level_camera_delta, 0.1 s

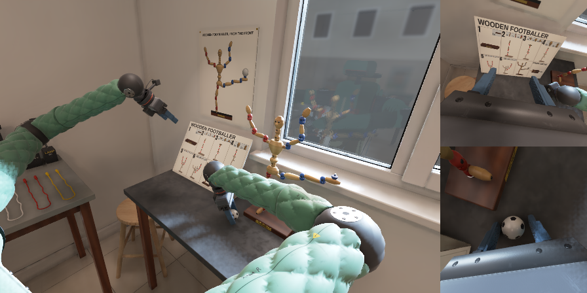R 69 610 711, 39 92 -7, -19 0 -98, 60. L -212 267 919, 53 71 46, 68 -4 -73, 71. Camera 630, 1 39 92, 100 -2 0

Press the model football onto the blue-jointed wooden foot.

R501501500500500501460 L500500500
